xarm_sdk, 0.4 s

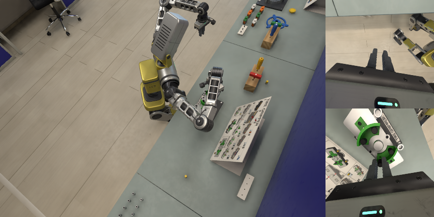R 303 -256 167, 0 0 -100, -31 95 0, 14. L 375 241 197, -1 0 -100, -86 -51 0, 16. Base. Camera -13 -907 1316, -2 48 -88, 97 -21 -13
right.set_servo_cartesian([303.3, -256.1, 167.5, -179.8, -0.1, -161.8])
right.set_gripper_position(106)
left.set_servo_cartesian([375.2, 241.4, 197.4, 179.8, 0.3, -59.7])
left.set_gripper_position(124)
base.move(0.0, 0.0, 0.0)

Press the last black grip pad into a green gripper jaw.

right.set_servo_cartesian([303.5, -256.5, 157.8, -179.8, -0.1, -161.8])
right.set_gripper_position(0)
